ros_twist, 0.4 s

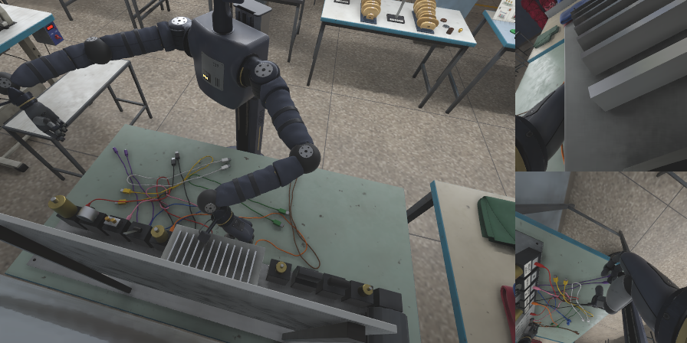R 656 -243 154, -24 91 -34, 9 -33 -94, 10, tips 18 29 107, 18 65 108, 6 43 74, -10 41 66, -22 40 59. L 501 500 33, 20 11 -97, 47 -88 0, 1, tips 18 -34 105, 21 -56 107, 7 -44 71, -10 -40 63, -21 -39 58. Base. Camera 683 678 862, -46 -34 -82, -65 76 5

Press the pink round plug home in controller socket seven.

right_twist: {linear: {x: 0.000, y: 0.000, z: 0.000}, angular: {x: 0.00, y: 0.00, z: 0.00}}
right_gripper: {position: 0.011}
right_thumb: {thumb_x: 0.000, thumb_y: 0.000, thumb_z: 0.000}
right_index: {index_x: 0.000, index_y: 0.000, index_z: 0.000}
right_middle: {middle_x: 0.000, middle_y: 0.000, middle_z: 0.000}
right_ring: {ring_x: 0.000, ring_y: 0.000, ring_z: 0.000}
right_little: {little_x: 0.000, little_y: 0.000, little_z: 0.000}
left_twist: {linear: {x: 0.000, y: -0.001, z: -0.001}, angular: {x: 0.00, y: 0.00, z: 0.00}}
left_gripper: {position: 0.000}
left_thumb: {thumb_x: 0.000, thumb_y: -0.003, thumb_z: 0.001}
left_index: {index_x: 0.003, index_y: 0.005, index_z: 0.000}
left_middle: {middle_x: 0.000, middle_y: 0.000, middle_z: -0.012}
left_ring: {ring_x: 0.000, ring_y: 0.000, ring_z: -0.011}
left_little: {little_x: 0.002, little_y: -0.003, little_z: -0.004}
cmd_vel: {linear: {x: 0.000, y: 0.000}, angular: {z: 0.000}}
